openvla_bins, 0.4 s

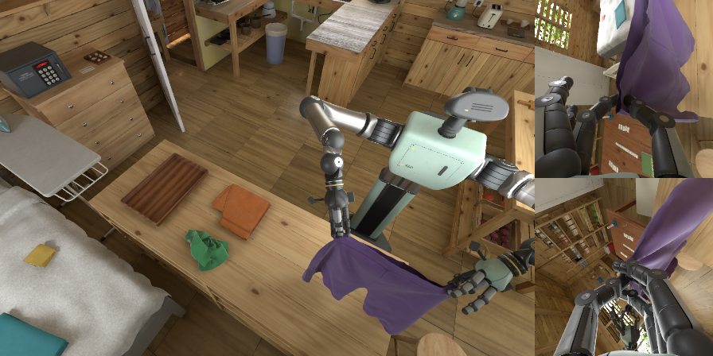R 242 183 823, 12 99 -3, 33 -1 94, 0, tips 0 0 141, 23 -6 142, 0 14 151, -23 -8 141. L 533 323 721, -79 54 28, 33 0 94, 0, tips 0 8 145, 23 -78 145, 0 -9 148, -23 -78 145. Base. Camera 1312, 2 -60 -80

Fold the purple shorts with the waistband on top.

128 128 128 128 128 128 0 128 128 128 128 128 128 128 128 128 128 128 128 128 128 128 128 128 128 0 128 128 128 128 128 128 128 128 128 128 128 128 128 128 128
